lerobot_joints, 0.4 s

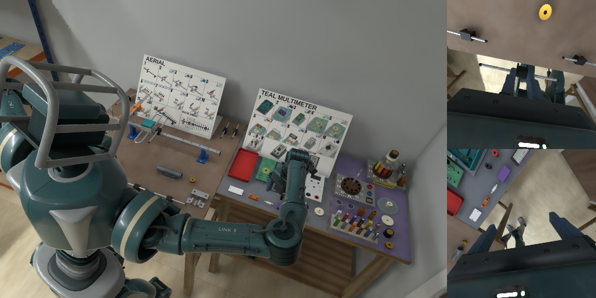R joints 120 68 -123 89 101 -85 40, 459 -440 182, 0 0 -100, -39 -92 0, 110. L joints 93 71 -104 137 96 -85 75, 254 243 109, -25 -4 -97, 18 -98 0, 23. Torso joints 432. Base. Camera -242 -517 1056, 64 30 -71, 52 -85 11
{"right_j1.pos": 119.5, "right_j2.pos": 68.3, "right_j3.pos": -122.8, "right_j4.pos": 89.2, "right_j5.pos": 100.8, "right_j6.pos": -85.3, "right_j7.pos": 40.0, "right_grip.pos": 100, "left_j1.pos": 92.7, "left_j2.pos": 71.0, "left_j3.pos": -104.2, "left_j4.pos": 137.1, "left_j5.pos": 96.1, "left_j6.pos": -85.2, "left_j7.pos": 75.2, "left_grip.pos": 21, "t1.pos": 431.8, "forward.pos": 0.0, "left.pos": 0.0, "turn_left.pos": 0.0}

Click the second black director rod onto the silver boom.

{"right_j1.pos": 119.6, "right_j2.pos": 68.3, "right_j3.pos": -122.8, "right_j4.pos": 89.2, "right_j5.pos": 100.8, "right_j6.pos": -85.4, "right_j7.pos": 40.1, "right_grip.pos": 100, "left_j1.pos": 98.4, "left_j2.pos": 72.7, "left_j3.pos": -98.2, "left_j4.pos": 138.7, "left_j5.pos": 105.9, "left_j6.pos": -92.0, "left_j7.pos": 76.0, "left_grip.pos": 11, "t1.pos": 431.7, "forward.pos": 0.0, "left.pos": 0.0, "turn_left.pos": 0.0}
